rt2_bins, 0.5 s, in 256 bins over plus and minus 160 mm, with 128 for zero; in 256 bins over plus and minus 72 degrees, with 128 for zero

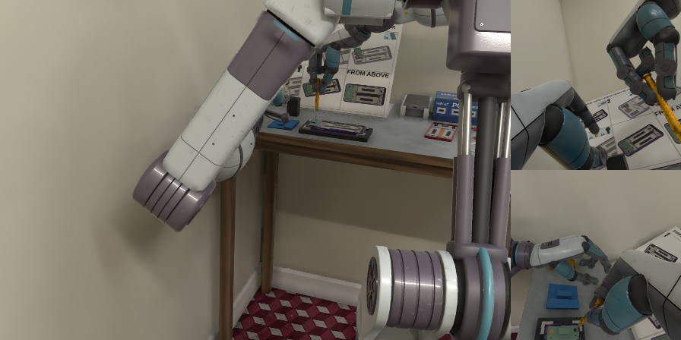R 638 249 937, -1 12 -99, 62 78 9, 0, tips 22 49 153, 25 66 154, 9 56 79. L 708 349 905, 88 -31 -36, -41 -10 -91, 12, tips 22 -35 154, 23 -82 155, 9 -54 92. Base. Camera -817 214 1254, 92 13 -37, 15 -99 3

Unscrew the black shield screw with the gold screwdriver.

0 128 127 131 128 128 122 255 128 128 128 128 128 128 128 128 128 128 128 128 128 128 128 228 128 128 128 128 128 128 128 128 128 128 128 128
